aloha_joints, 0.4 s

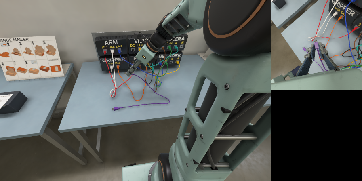R joints 9 5 1 109 38 59 -88, 499 84 204, 26 50 -83, 88 -48 -1, 16. Torso joints 270. Base. Head -8 45. Camera 0 124 558, 70 -10 -71, -14 -99 0
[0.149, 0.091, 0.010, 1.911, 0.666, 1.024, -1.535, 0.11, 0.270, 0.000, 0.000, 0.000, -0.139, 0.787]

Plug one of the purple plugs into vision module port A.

[0.134, 0.113, -0.032, 1.743, 0.515, 0.907, -1.009, 0.00, 0.270, 0.000, 0.000, 0.000, -0.140, 0.789]
